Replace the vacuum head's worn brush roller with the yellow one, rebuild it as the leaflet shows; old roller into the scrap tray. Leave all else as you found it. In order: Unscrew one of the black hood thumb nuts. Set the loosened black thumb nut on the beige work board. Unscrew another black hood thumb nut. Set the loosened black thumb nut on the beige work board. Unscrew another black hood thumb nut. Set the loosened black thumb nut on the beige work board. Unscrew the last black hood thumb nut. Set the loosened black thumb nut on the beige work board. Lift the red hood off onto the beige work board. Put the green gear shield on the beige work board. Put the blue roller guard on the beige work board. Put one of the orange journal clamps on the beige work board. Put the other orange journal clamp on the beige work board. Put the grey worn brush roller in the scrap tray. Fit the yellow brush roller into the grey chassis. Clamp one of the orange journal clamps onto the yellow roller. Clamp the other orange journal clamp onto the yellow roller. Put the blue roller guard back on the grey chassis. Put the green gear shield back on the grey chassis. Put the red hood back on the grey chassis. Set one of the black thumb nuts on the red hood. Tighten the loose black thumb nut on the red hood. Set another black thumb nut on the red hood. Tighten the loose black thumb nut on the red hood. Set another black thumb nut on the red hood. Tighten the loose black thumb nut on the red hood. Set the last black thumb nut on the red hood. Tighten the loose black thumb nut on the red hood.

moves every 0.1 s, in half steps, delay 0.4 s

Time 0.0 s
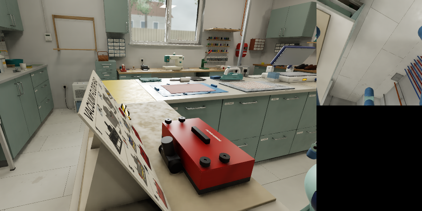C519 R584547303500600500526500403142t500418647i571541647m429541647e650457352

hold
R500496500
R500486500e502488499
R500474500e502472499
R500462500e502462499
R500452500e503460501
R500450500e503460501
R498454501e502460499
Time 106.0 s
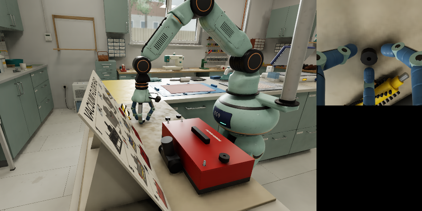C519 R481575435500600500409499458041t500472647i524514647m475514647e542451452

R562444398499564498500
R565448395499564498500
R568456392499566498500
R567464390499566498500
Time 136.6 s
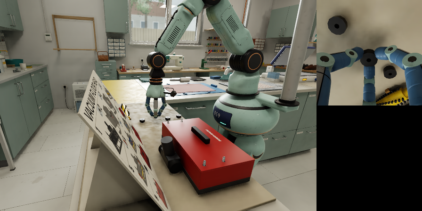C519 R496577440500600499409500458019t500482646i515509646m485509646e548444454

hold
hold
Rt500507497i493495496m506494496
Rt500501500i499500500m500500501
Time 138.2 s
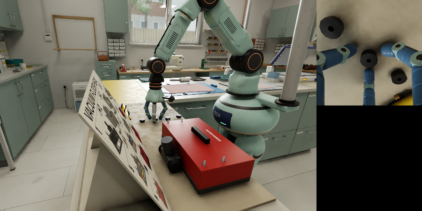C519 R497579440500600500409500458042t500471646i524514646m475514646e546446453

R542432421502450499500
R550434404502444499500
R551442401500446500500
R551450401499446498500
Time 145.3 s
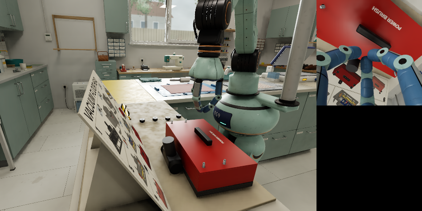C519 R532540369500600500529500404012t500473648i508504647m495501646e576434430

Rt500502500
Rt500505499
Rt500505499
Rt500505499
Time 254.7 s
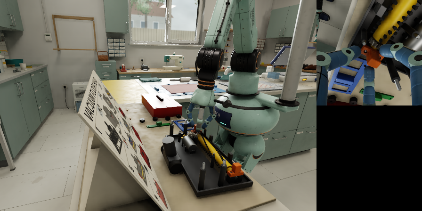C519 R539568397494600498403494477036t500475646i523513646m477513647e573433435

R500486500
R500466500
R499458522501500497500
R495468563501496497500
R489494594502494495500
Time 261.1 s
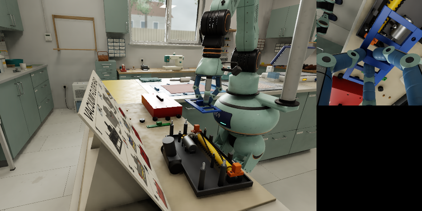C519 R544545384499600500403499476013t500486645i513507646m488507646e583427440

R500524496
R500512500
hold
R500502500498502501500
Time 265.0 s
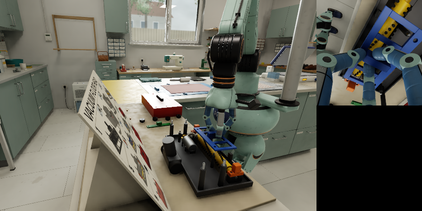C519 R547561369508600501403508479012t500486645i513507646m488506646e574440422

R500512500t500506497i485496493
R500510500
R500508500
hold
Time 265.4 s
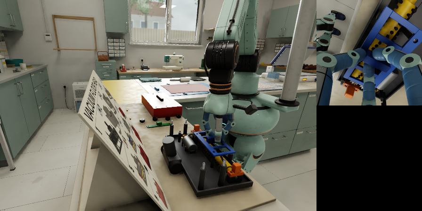C519 R547565369509600501403509479012t500486645i513507646m488506646e573441421

hold
Rt500503499i492498497m507498497
Rt500499500i499500500m501500500
Rt500498500i502501500m498501500
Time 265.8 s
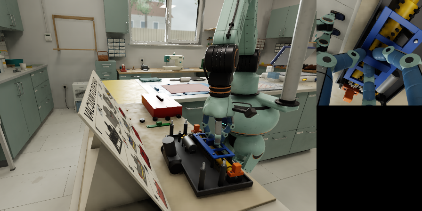C519 R547566369509600501403509479014t500485646i514507646m488507646e573442421

Rt500496500i503502500m497502500
Rt500492500i506504500m492505500
Ri506505500m492505500
Ri504503500m495504500
Rt500499500m498502500
Rt500499501
R500498500
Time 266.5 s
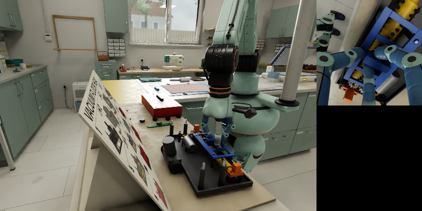C519 R547566369509600501403509479028t500478646i519510646m481510646e573442420

R500486500
R499466498
R488454512498478501500
R470456537496440502500
R458464558494416501500
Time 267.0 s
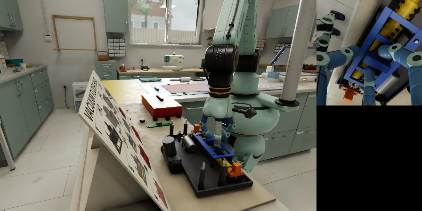C519 R547566369509600501403509479032t500476647i520512646m479512646e573441421

R450472566494404501500
R447478564494404501500
R448482562495404502500
R447488563495402502500
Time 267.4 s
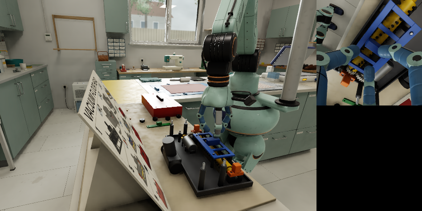C519 R543557374508600501413507452032t500476647i520512646m479512646e574436429

R447494564495404502500
R446500565496404502500
R446502565496404502500
R447510563497406503500
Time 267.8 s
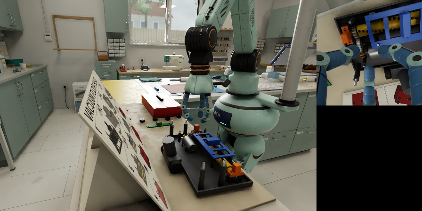C519 R530552390506600501475502403032t500476647i520512646m479512646e572433437

R447516563497404503500
R448524562497404503500
R448532562497404503500
R453538558499404503500
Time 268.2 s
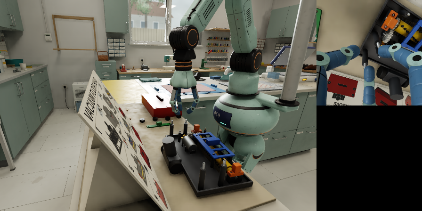C519 R519553402505600500536499407032t500476647i520512646m479512646e568433443

R454544555499404503500
R462546547499404503500
R473540534500406504500
R485528520502426505500
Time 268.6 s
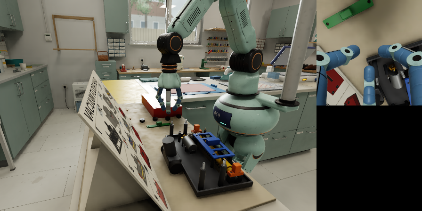C519 R508558415503600500589498454032t500476647i520512646m479512646e560436446

R493514510502464504500
R497506503
hold
hold
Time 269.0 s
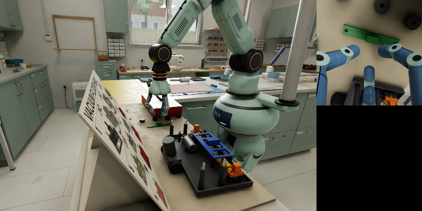C519 R501567424501600501598499521032t500476647i520512646m479512646e554441447

hold
hold
R501514502
R502530504
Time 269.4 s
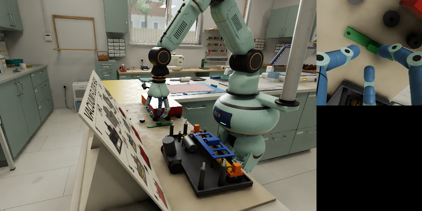C519 R500569425500600501595500530032t500476647i520512646m479512646e553441448

R501538502
R500536500
R500528500
R500516500
R500508500
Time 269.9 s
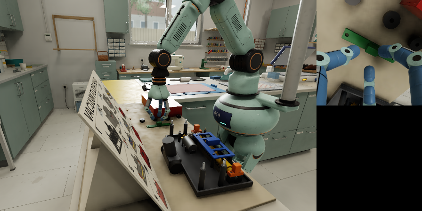C519 R500574426500600501595500530032t500476647i520512646m479512646e551444447

hold
hold
hold
hold
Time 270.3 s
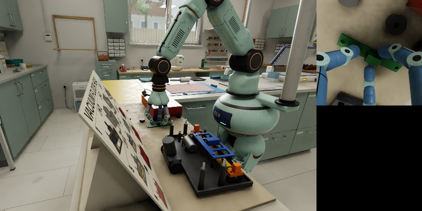C519 R500578426500600501595500530032t500476647i520512646m479512646e549446446

Rt500505500i497498500m504498500
hold
Rt500505500i496498500m504498500
Rt500505500i496498500m504498500
Rt500505500m504498500
Rt500505500i496498500m504497500
Rt500505500i496498500m504497500
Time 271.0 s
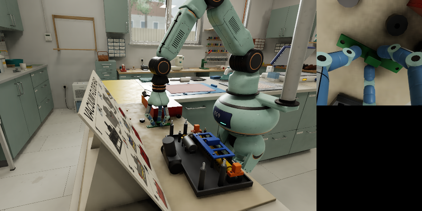C519 R500578426499600501595500530024t500481647i518510646m483510646e549446446

Rt500505500i496498500m504497500
Rt500501499i499500499m501499499
Rt500504497i494497496m506497496
R500502500t500508495i489494493m512494493
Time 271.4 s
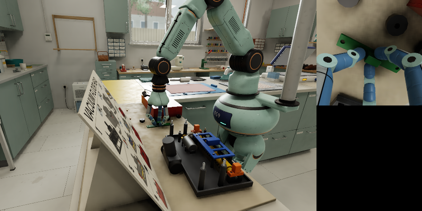C519 R500578426499600501595500530015t500486647i515508646m486508647e549446446

Rt500510495i486492493m514493492
hold
hold
R502496499
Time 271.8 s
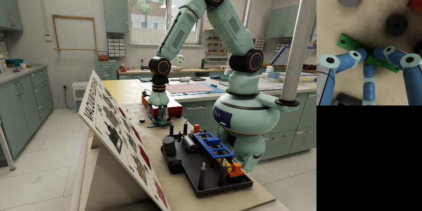C519 R500578426500600501595500530012t500488646i513508646m487507646e549446446

R502492499i487494493
R500480500
R500460500
R500458500
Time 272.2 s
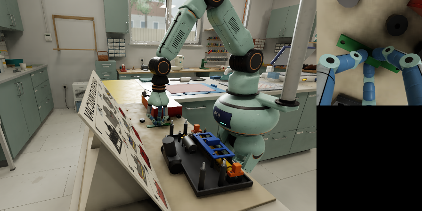C519 R500578426500600501595500530010t500489646i513507646m488506646e549446446

hold
hold
hold
hold
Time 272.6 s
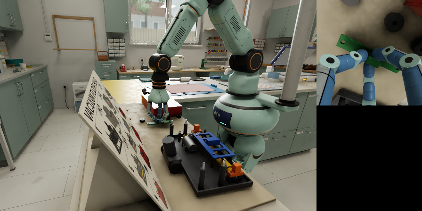C519 R500571426499600501595500530010t500489645i513507646m488506646e552442447

R500498500
R504494494
R526470469499502498500m514494493
R551446443499504498500
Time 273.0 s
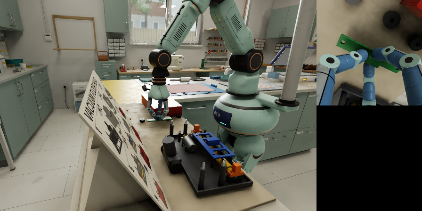C519 R500571426500600501595500530010t500489645i513507646m488506646e552442447

R569434424500506500500
R573438418503506501500
R574442415502506499500
R575448412502506499500
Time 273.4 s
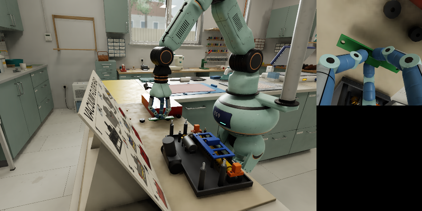C519 R506565419500600501596500528010t500489645i513507646m488507646e558438446

R577474412502504499500
R569504419502504499500t500508496i486495492m514495492
R542528451499504498500
R511536484
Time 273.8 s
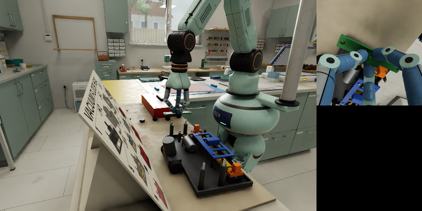C519 R524551399499600503597501524010t500489645i513507646m488507646e571431442

R498528501
R499516503
R501508502
hold
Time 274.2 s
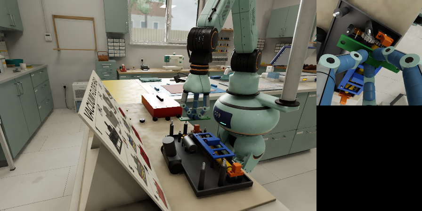C519 R531557390499600503598500522010t500490645i513507646m488507646e573433435

hold
hold
R497512499
R495522498
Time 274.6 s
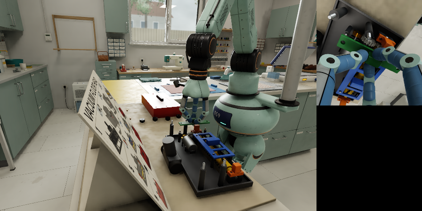C519 R531558390499600503598500522010t500490645i513507646m488507646e572434435

R496524500
R498518501
R500516500
R502514499
R502512499
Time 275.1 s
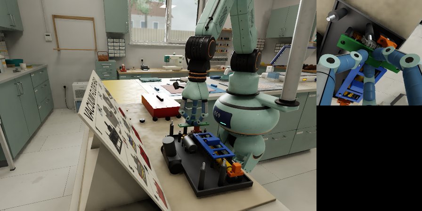C519 R531562390500600503598500522010t500490645i513507646m488507646e570436433

R500510500
R499508498
R499506498
Rt500507497i485495493m515495493
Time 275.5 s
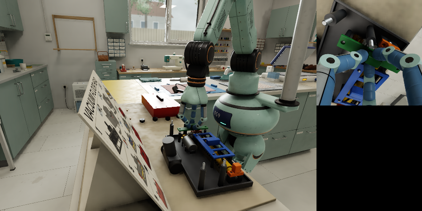C519 R531564390500600503598500522010t500490645i513507646m488507646e569437432

R500502500
hold
hold
Rt500503499i492498497m507498497
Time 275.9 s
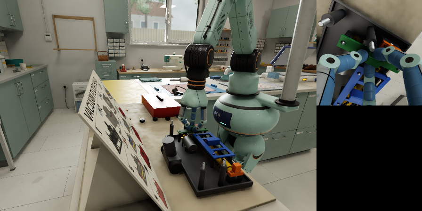C519 R531566390499600503598500522010t500490645i513507646m488507646e569438431

Rt500500499i499500500m501500500
Rt500498500i502501500m498501500
Rt500496500i503502500m496502500
Rt500489500i508505500m491505500
Rt500486501i509506500m491505501
Rt500486501i504503500m495503500
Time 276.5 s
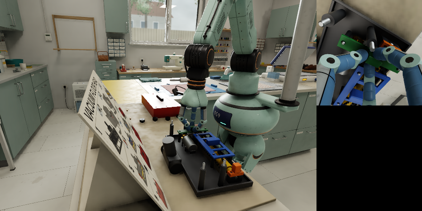C519 R531566390499600503598500522013t500488646i514508646m487507646e569438431

Rt500489501m499501500
Rt500492501
Rt500495502
R498490501t500497502
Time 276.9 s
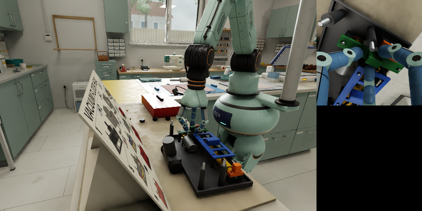C519 R531566390499600503598500522034t500475645i522513646m479512646e569438431

R498470501t500499502
R500454500t500504500
R502450499t500506499
R495448524500510500500
